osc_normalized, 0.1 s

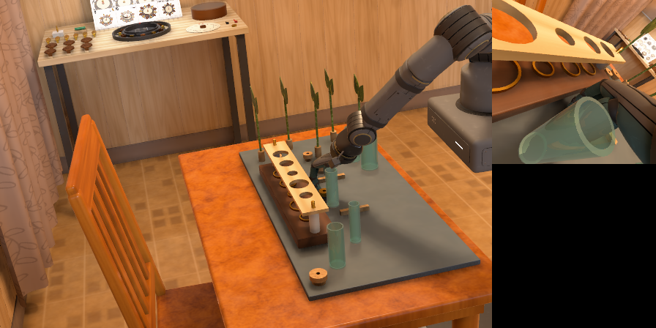R 470 -2 25, 8 4 -100, 54 -84 1, 30, tips 13 18 105, 18 59 106, 3 64 105. Base. Camera 752 1483 845, -6 -90 -43, -99 12 -11

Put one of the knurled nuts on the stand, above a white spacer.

[0.000, 0.000, 0.000, 0.000, 0.000, 0.000, 0.73, 0.000, 0.007, 0.000, 0.000, -0.012, 0.000, 0.000, 0.000, 0.000, 0.000, 0.000, 0.000]
